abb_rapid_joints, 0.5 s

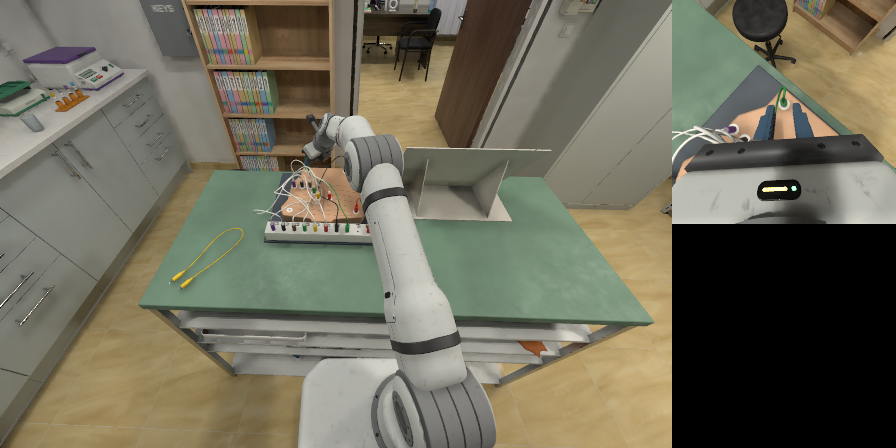R joints -13 60 53 26 40 -47, 853 245 107, 41 38 -83, 69 -73 0, 24. Torso joints 541. Base. Head 0 48. Camera 2 150 690, 67 0 -74, 0 -100 0
MoveAbsJ [-12.8,59.6,53.4,26.5,39.6,-47.2], vmax, fine, tool0;
g_MoveTo 24.4;
Set_torso [540.6];
Set_base [0.0,0.0,0.0];
Set_head [-0.1,48.0];

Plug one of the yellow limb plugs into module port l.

MoveAbsJ [-12.6,58.3,54.9,26.6,39.7,-47.4], vmax, fine, tool0;
Set_base [0.2,0.0,0.0];
